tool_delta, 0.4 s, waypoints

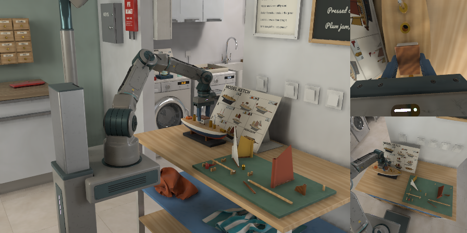R 150 550 1854, 0 100 1, -82 0 -57, 45. Camera 671, 0 28 96, 100 0 0

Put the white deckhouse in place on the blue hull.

R496503504499500500490
